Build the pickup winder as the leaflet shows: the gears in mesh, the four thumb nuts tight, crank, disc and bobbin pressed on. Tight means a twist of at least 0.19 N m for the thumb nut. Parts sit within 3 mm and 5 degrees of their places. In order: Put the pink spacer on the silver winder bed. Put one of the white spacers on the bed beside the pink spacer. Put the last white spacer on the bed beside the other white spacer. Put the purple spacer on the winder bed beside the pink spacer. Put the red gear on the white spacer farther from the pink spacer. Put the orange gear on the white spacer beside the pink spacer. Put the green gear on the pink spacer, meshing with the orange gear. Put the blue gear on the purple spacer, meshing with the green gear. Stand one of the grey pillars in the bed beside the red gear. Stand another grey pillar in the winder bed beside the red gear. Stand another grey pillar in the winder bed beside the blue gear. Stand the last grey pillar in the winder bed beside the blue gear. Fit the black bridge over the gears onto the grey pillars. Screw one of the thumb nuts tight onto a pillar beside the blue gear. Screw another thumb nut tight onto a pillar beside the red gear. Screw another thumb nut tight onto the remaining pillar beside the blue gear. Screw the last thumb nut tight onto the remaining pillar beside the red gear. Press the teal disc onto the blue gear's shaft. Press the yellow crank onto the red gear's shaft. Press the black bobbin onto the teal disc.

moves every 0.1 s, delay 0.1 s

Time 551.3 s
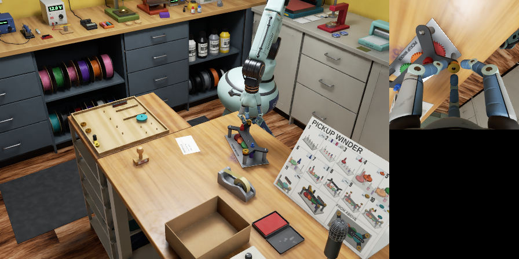C534 R566733614500600501578499562030t500477646i520512646m480512647e594606665

R500506500
hold
hold
hold
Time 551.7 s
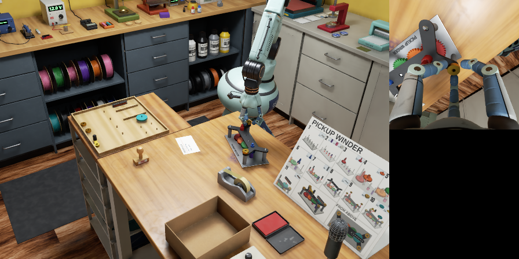C534 R566734614500600501572499569030t500477646i520512646m480512647e594607664

Rt500504500i496498500m504497500
hold
Rt500504500m504497500
Rt500499500i496498500m500500499
Rt500502499i497498499m505497498
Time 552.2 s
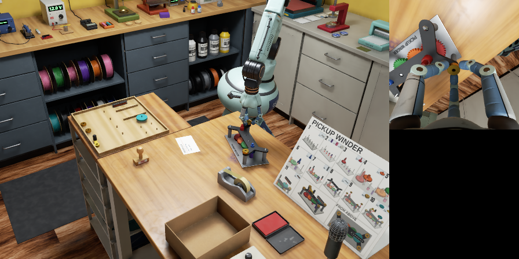C534 R566734614500600501572499569023t500480646i515509646m483510647e594607664

Rt500505498i495497497m507496496
Rt500505498m507496497
Rt500505498i495497497m508495496
Rt500506498i493496497m509495496
Rm510494496
hold
R500500500500506500500i493496496
R499500500500516500500
R499500500500529500500
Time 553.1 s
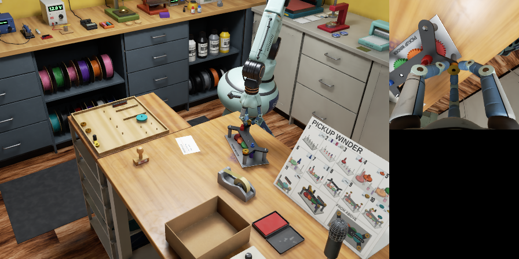C534 R566734614500600501574499567021t500481646i515509646m484510646e594607664

R500500500500541500500
R500500500500549501500t500507497i490495496m511492494
R499500500501551501500t500509496i489495495m512491493
R499500500501551500500i488494494m513491492
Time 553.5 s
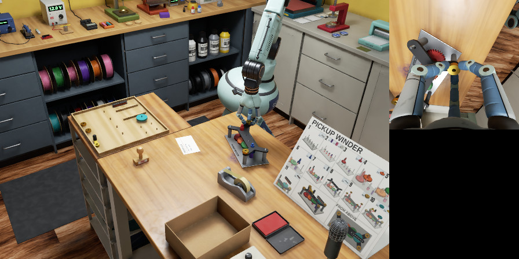C534 R566734614500600501599499517021t500481646i515509646m484510647e594607664

R499500500500552500500
R500500500500552501500
R500500500500551501500
R499500500500551501500
